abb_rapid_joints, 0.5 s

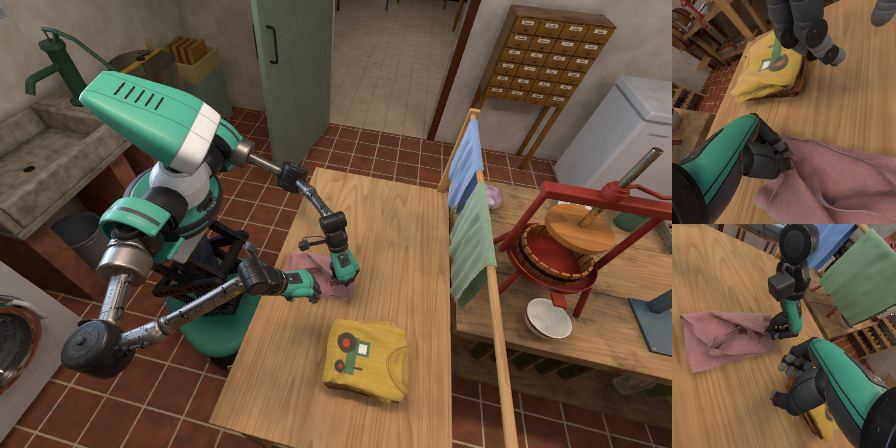R joints 105 74 -78 116 94 -65 3, 512 -220 944, 0 -1 -100, 76 65 0, 30, tips 15 24 124, 21 69 125, 4 69 126, -12 70 121, -28 72 109. L joints 84 2 -59 68 55 -81 8, 598 -100 854, -12 12 -99, -67 72 17, 0, tips 13 -36 126, 19 -51 126, 3 -48 126, -13 -47 122, -28 -49 109. Torso joints 156. Base. Camera 666 -599 1732, -11 64 -76, 97 22 5
T_ROB_R: MoveAbsJ [105.1,74.1,-78.1,116.4,94.0,-64.6,2.9], vmax, fine, tool0;
T_ROB_R: g_MoveTo 29.9;
T_ROB_R: Set_thumb [14.9,24.1,124.3];
T_ROB_R: Set_index [21.0,68.9,125.1];
T_ROB_R: Set_middle [4.0,69.3,125.7];
T_ROB_R: Set_ring [-12.5,69.8,121.5];
T_ROB_R: Set_little [-27.5,71.7,109.3];
T_ROB_L: MoveAbsJ [83.6,2.1,-58.5,68.1,54.5,-81.2,7.7], vmax, fine, tool0;
T_ROB_L: g_MoveTo 0.0;
T_ROB_L: Set_thumb [12.8,-36.4,125.8];
T_ROB_L: Set_index [18.8,-50.5,125.6];
T_ROB_L: Set_middle [3.0,-47.6,125.8];
T_ROB_L: Set_ring [-12.8,-47.1,121.8];
T_ROB_L: Set_little [-27.9,-49.4,108.7];
Set_torso [155.7];
Set_base [0.0,0.0,0.0];

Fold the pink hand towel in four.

T_ROB_R: g_MoveTo 30.3;
T_ROB_R: Set_thumb [15.0,23.6,124.6];
T_ROB_R: Set_index [21.0,68.8,125.2];
T_ROB_R: Set_middle [4.1,69.2,125.7];
T_ROB_R: Set_ring [-12.5,69.9,121.4];
T_ROB_R: Set_little [-27.6,72.2,109.5];
T_ROB_L: MoveAbsJ [82.3,0.9,-59.6,66.2,52.4,-79.2,9.3], vmax, fine, tool0;
T_ROB_L: Set_thumb [17.1,-60.4,117.1];
T_ROB_L: Set_index [19.3,-37.2,120.2];
T_ROB_L: Set_middle [4.2,-41.6,122.7];
T_ROB_L: Set_little [-27.8,-49.3,108.7];
Set_base [-0.1,-0.1,0.0];
